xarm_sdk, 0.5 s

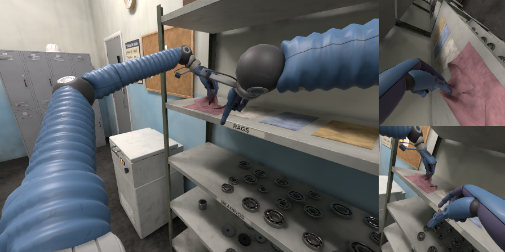R 474 399 1413, 17 51 -85, 86 34 37, 27, tips 16 11 144, 15 71 142, 6 35 80, -9 32 70. L 681 661 1422, 42 3 -91, -30 95 -10, 0, tips 16 -33 144, 16 -50 140, 7 -37 70, -9 -36 57. Camera 55 80 1553, 60 73 -33, 77 -64 0
right.set_servo_cartesian([473.7, 399.0, 1412.7, 156.2, -22.2, 121.2])
right.set_gripper_position(199)
right.move_thumb(15.6, 10.7, 144.3)
right.move_index(15.0, 70.7, 142.4)
right.move_middle(6.1, 35.1, 80.2)
right.move_ring(-8.7, 31.6, 70.4)
left.set_servo_cartesian([680.6, 661.3, 1422.1, -173.6, 23.8, -160.2])
left.set_gripper_position(0)
left.move_thumb(16.3, -33.4, 144.3)
left.move_index(16.3, -49.5, 140.0)
left.move_middle(6.6, -37.4, 70.3)
left.move_ring(-8.9, -36.3, 57.2)

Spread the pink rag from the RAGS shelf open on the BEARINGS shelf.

right.set_servo_cartesian([473.8, 399.2, 1412.6, 156.2, -22.2, 121.2])
right.set_gripper_position(259)
right.move_thumb(14.6, 4.7, 143.3)
right.move_index(15.0, 77.6, 142.4)
right.move_middle(6.4, 34.8, 80.2)
right.move_ring(-8.7, 31.6, 70.1)
left.set_servo_cartesian([693.3, 661.5, 1401.5, -173.6, 23.8, -160.2])
left.move_thumb(15.2, -26.1, 144.3)
left.move_index(15.2, -57.3, 140.2)
left.move_middle(6.6, -33.3, 75.9)
left.move_ring(-8.9, -33.0, 65.6)
